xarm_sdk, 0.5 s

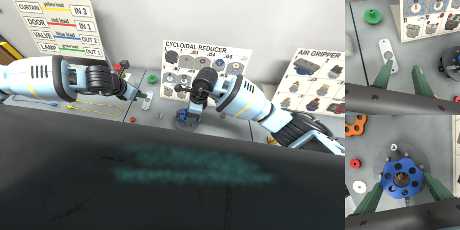R 403 -17 940, 0 12 -99, 100 -1 0, 84. L 443 223 997, 53 -30 -80, -49 -87 0, 40. Base. Camera 77 12 1429, 53 9 -84, 17 -99 0
right.set_servo_cartesian([402.8, -16.6, 939.5, 179.9, -7.1, 89.6])
right.set_gripper_position(652)
left.set_servo_cartesian([442.6, 223.3, 996.5, 179.8, -37.2, -29.2])
left.set_gripper_position(313)
base.move(0.0, 0.0, 0.0)

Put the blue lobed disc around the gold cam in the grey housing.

right.set_servo_cartesian([402.5, -15.5, 931.0, 180.0, -7.1, 89.5])
right.set_gripper_position(575)
left.set_servo_cartesian([442.6, 223.2, 996.6, 179.8, -37.2, -29.2])
